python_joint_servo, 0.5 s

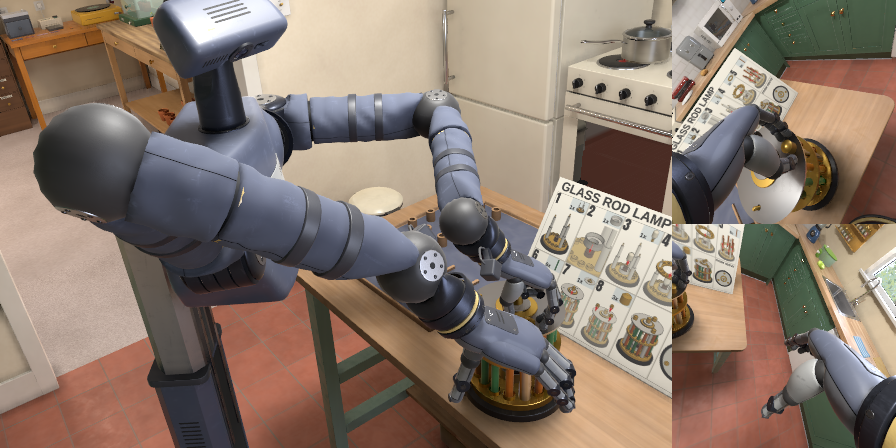R joints 7 136 -21 133 89 -22 48, 413 -372 340, 0 0 -100, 100 0 0, 96, tips 15 -12 123, 21 106 124, 4 106 125, -13 107 122, -28 104 102. L joints 88 4 -102 96 -130 84 -79, 512 -84 206, 0 0 -100, -100 -5 0, 30, tips 16 -24 124, 24 -69 126, 7 -69 126, -10 -41 66, -21 -39 60. Torso joints 776. Base. Camera 287 -917 892, -8 87 -49, 99 3 -11
right.servo_j([0.119, 2.366, -0.369, 2.313, 1.547, -0.393, 0.831])
right.gripper.move(0.096)
right.move_thumb(0.015, -0.012, 0.123)
right.move_index(0.021, 0.106, 0.124)
right.move_middle(0.004, 0.106, 0.125)
right.move_ring(-0.013, 0.107, 0.122)
right.move_little(-0.028, 0.104, 0.102)
left.servo_j([1.544, 0.076, -1.773, 1.682, -2.267, 1.464, -1.373])
left.gripper.move(0.030)
left.move_thumb(0.016, -0.024, 0.124)
left.move_index(0.024, -0.069, 0.126)
left.move_middle(0.007, -0.069, 0.126)
left.move_ring(-0.010, -0.041, 0.066)
left.move_little(-0.021, -0.039, 0.060)
torso.move(0.776)
base.move(0.000, 0.000, 0.000)

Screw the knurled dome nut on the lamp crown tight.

right.servo_j([0.129, 2.369, -0.366, 2.311, 1.579, -0.400, 0.804])
left.servo_j([1.502, -0.029, -1.721, 1.557, -2.220, 1.702, -1.131])
left.gripper.move(0.029)
left.move_thumb(0.015, -0.025, 0.124)
left.move_middle(0.007, -0.069, 0.125)
left.move_little(-0.021, -0.039, 0.059)
torso.move(0.772)
